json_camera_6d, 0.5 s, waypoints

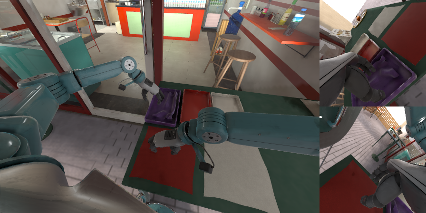R 16 163 437, -1 64 77, -98 -17 13, 50, tips 15 14 124, 21 79 126, 4 80 125. L -40 -32 632, 0 58 82, -98 -18 12, 54, tips 15 -12 124, 22 -82 125, 4 -82 125. Base. Head 28 46. Camera 534, 0 -69 -72
{"right": {"position": [0.016, 0.163, 0.437], "rotation": [-0.213, 0.751, -0.625, -0.977, -0.172, 0.126], "gripper": 0.050, "thumb": [0.015, 0.014, 0.124], "index": [0.021, 0.079, 0.126], "middle": [0.004, 0.080, 0.125]}, "left": {"position": [-0.040, -0.032, 0.632], "rotation": [-0.213, 0.796, -0.566, -0.977, -0.176, 0.121], "gripper": 0.054, "thumb": [0.015, -0.012, 0.124], "index": [0.022, -0.082, 0.125], "middle": [0.004, -0.082, 0.125]}, "base": [0.000, 0.000, 0.000], "head": [0.489, 0.804]}

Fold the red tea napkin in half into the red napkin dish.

{"right": {"position": [0.006, 0.220, 0.423], "rotation": [-0.204, 0.712, -0.672, -0.979, -0.146, 0.142], "gripper": 0.055, "thumb": [0.015, 0.012, 0.124], "index": [0.021, 0.082, 0.126], "middle": [0.004, 0.081, 0.125]}, "left": {"position": [-0.070, 0.004, 0.648], "rotation": [-0.212, 0.715, -0.666, -0.976, -0.189, 0.107], "gripper": 0.064, "thumb": [0.016, -0.007, 0.124], "index": [0.022, -0.086, 0.125], "middle": [0.004, -0.086, 0.125]}, "base": [0.000, 0.000, 0.000], "head": [0.490, 0.804]}
